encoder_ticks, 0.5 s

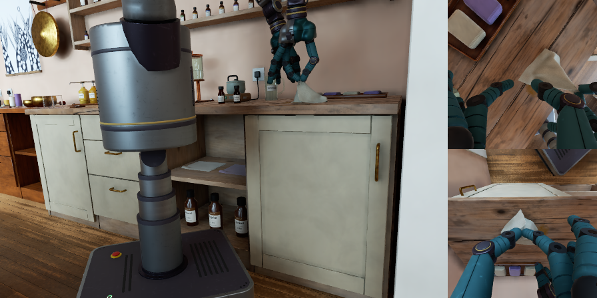R joints -5 48 17 107 -54 34 -72, 659 55 1023, 13 13 -98, -70 71 0, 0, tips 0 -16 233, 37 124 232, 0 10 234, -37 139 227. L joints 0 39 -16 105 14 23 57, 732 247 1028, 22 -22 -95, -17 -97 18, 44, tips 0 37 232, 37 -164 206, 0 -35 235, -37 -164 207. Torso joints 241. Camera -14 -1203 992, 24 95 -20, 97 -25 -5
1992,2600,2240,3269,1432,2430,1227,0,0,-16,233,37,124,232,0,10,234,-37,139,227,2043,2495,1871,3239,2202,2312,2697,44,0,37,232,37,-164,206,0,-35,235,-37,-164,207,241

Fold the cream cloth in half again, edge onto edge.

1993,2600,2240,3268,1433,2431,1225,1,0,15,217,37,124,232,0,-33,210,-37,143,224,1897,2590,1723,3111,2227,2468,2973,44,0,37,232,37,-163,206,0,-35,235,-37,-164,206,241
